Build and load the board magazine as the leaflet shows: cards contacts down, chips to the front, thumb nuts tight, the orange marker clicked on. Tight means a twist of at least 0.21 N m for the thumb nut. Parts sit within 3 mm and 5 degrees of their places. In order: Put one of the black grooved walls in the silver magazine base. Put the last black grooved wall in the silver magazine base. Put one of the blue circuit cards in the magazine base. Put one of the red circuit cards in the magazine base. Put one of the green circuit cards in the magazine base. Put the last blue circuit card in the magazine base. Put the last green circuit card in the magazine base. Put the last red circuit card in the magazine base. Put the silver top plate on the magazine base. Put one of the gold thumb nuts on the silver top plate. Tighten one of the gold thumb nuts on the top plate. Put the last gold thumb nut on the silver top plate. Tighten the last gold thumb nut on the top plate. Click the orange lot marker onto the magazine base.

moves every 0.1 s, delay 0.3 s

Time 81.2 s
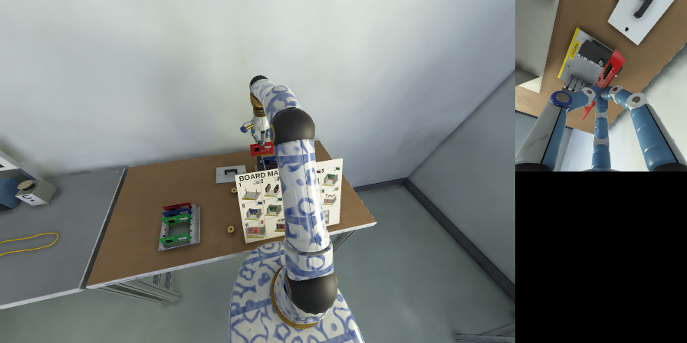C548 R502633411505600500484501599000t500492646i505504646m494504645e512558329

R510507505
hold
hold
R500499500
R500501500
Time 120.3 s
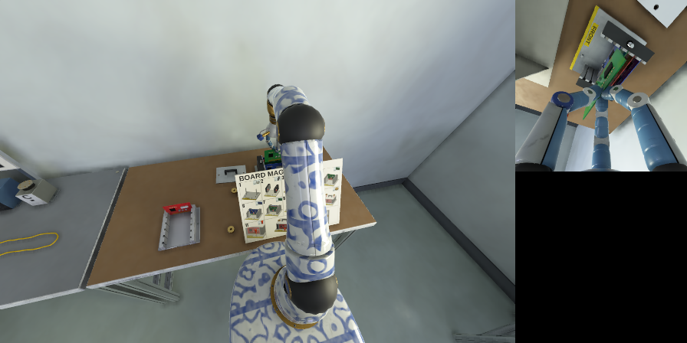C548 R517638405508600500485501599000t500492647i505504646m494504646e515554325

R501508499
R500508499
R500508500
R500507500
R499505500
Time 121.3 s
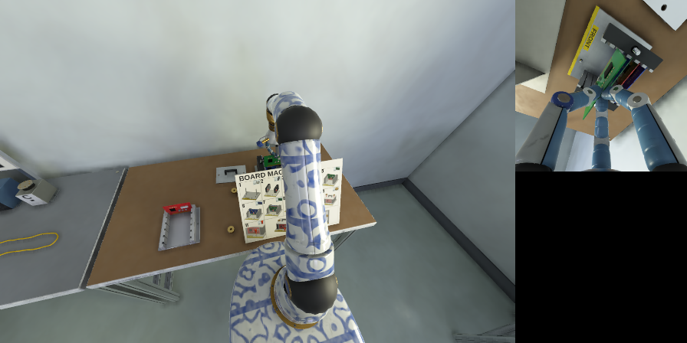C548 R516646404508600500485502599000t500492647i505504646m494504646e515556327

R504510500500500504500
R503511500499500504500
R502507501
R501502501
hold
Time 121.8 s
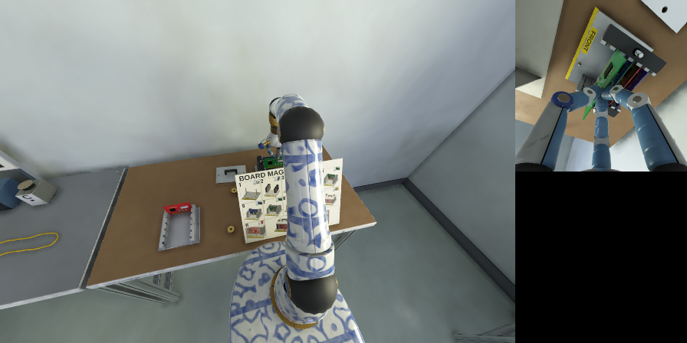C548 R517651403503600498484502599000t500492647i505504646m494504646e516557328

hold
R500509500
R500518500
R500525500
R501526500501500501500
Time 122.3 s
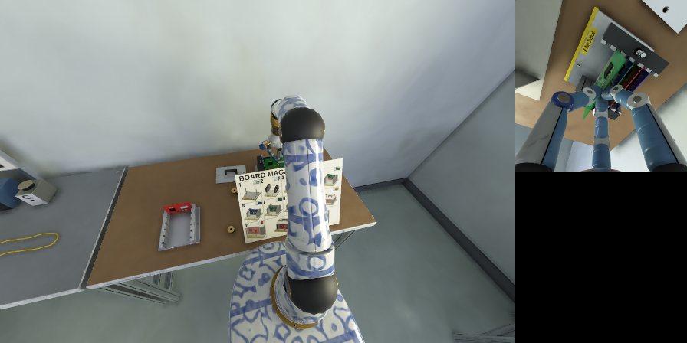C548 R517652404502600498484502599000t500492647i505504646m494504646e517558329

R501523500
R500517500
R500509500
Rm519488486
hold
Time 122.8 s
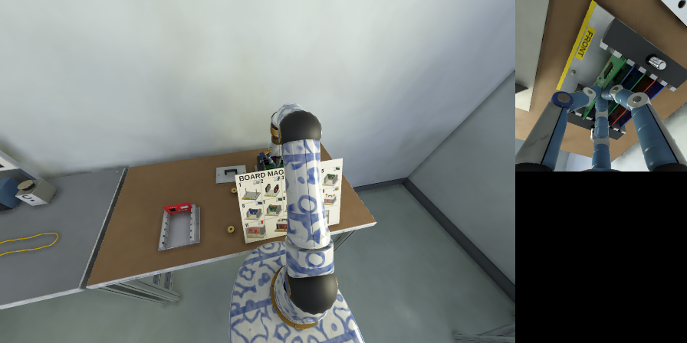C548 R517665404501600498484502599000t500492647i505504646m494504646e517562333

R500501501
Rt500513493i486491490m515491490
Rt500504498i495497497m505497497
Rt500499500i501500500m499500500
Rt500499500i501501500m499501500
Rt500499500i502501500m498502500
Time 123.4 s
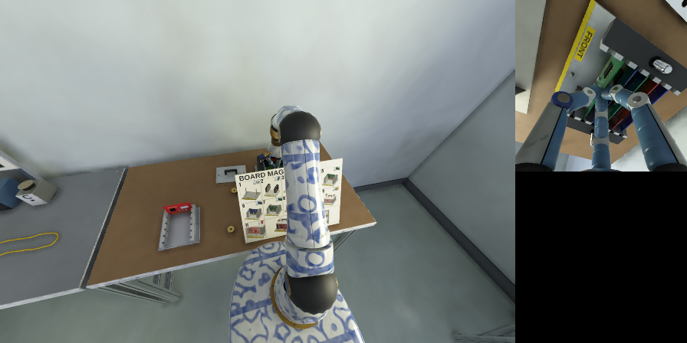C548 R517666404501600499484501599000t500492647i506504646m494504646e517562334

Rt500499499i502502500m498502500
Rt500496499i505504500m494504500
Rt500495499i507505501m493505501
Rt500497500i508505502m491505502
Ri509505503m491505503
Ri509506503m491505503
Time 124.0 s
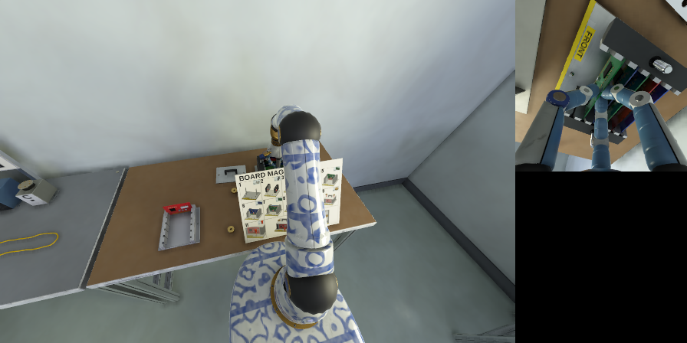C548 R517666404501600499484501599003t500487647i507504645m493504645e517562334

Ri509506503m491506503
Ri509506503
Ri508506504m492506504
Ri508506504
R500500502i507507504m493506504
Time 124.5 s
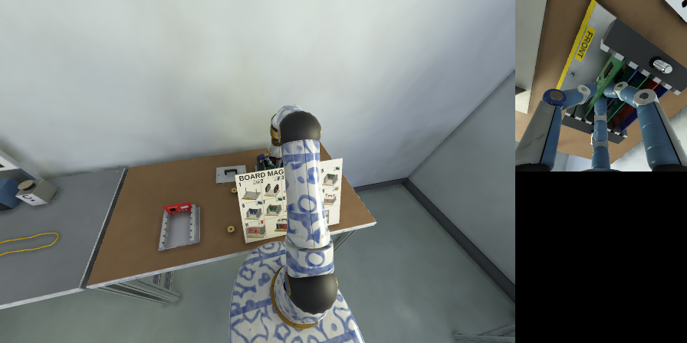C548 R517666404501600499484501599012t500485647i512506645m488506645e517562334

R500491502
R498480500t500498500i508508503m492508503
R486473493
R471473485500499500500i500501500m500502500
R455482477i495496498m504497498
R446492472i494495498m506495498
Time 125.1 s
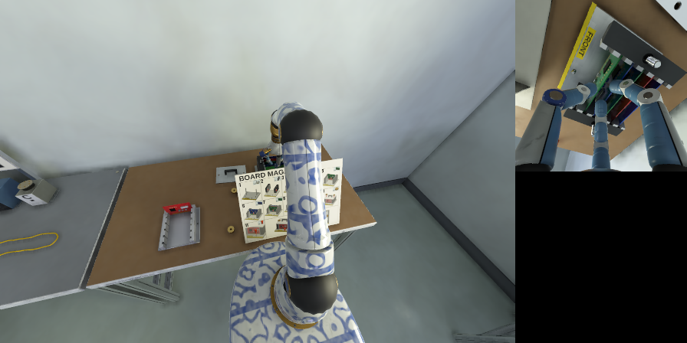C548 R517660403501600499484501599025t500484647i520512649m481512649e517560332

R442499470499499500500
R441501470
R441502471i499499499m501499499
R441502471500499500500
R440503471
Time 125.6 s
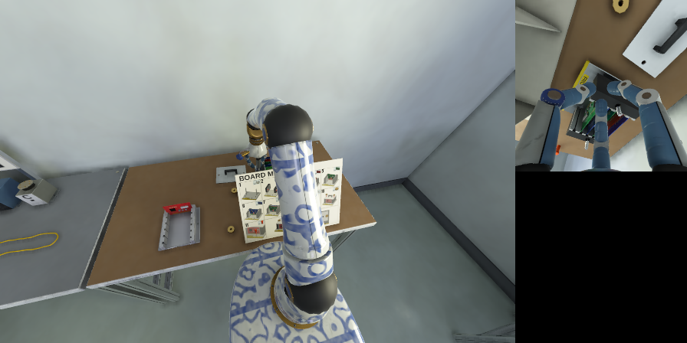C548 R491654390501600499483501598019t500483647i516509647m485509647e508552322

R440503471500499501500
R440502472
R440502472500499501500
R440502471
R440501471
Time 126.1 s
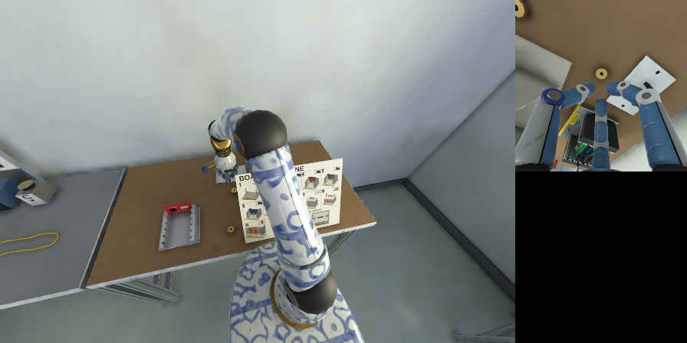C548 R459656375501600499481501598018t500483647i515508646m485508646e496551315

R440501472500499500500
R442503472
R447505474500499501500
R453506477
R464508482
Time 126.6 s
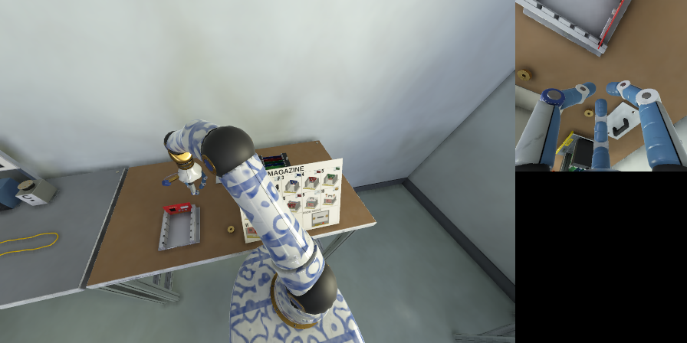C548 R427657360501600500480501598018t500483647i515508646m485508646e481556310

R476509488
R488506494
hold
hold
hold
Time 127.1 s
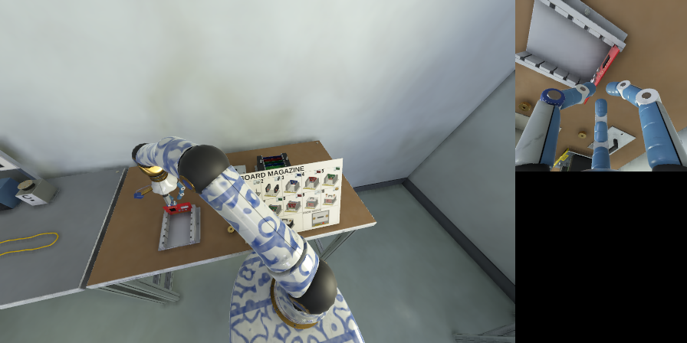C548 R407661350501600500479501598018t500483647i515508646m485508646e469565308

hold
hold
hold
R501499501
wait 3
R500507499501499500500
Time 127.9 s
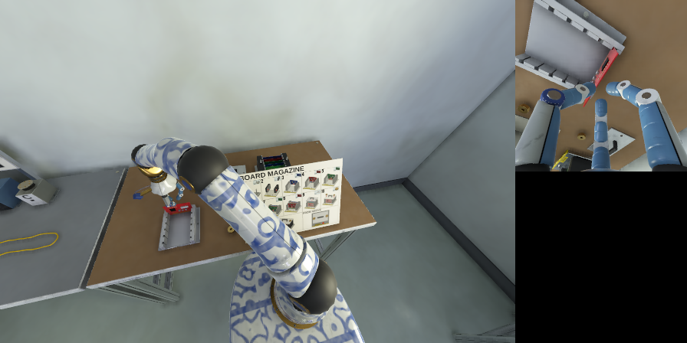C548 R407661350500600500479500598018t500483647i515508646m485508646e468565307

R500514499
R500517499
R501515500
R501509500
hold
